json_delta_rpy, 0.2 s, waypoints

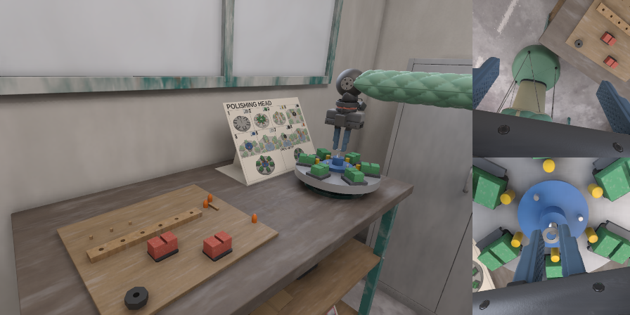R 347 -865 146, 0 0 -100, -97 25 0, 18. L 638 -24 531, 0 0 -100, 0 -100 0, 110. Camera 272 71 401, 42 -84 -33, -89 -46 4

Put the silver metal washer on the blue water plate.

{"right": {"position": {"x": -1.5, "y": 1.0, "z": -4.4}, "grip": 0.07}, "left": {"position": {"x": -0.1, "y": -0.1, "z": 0.1}}}
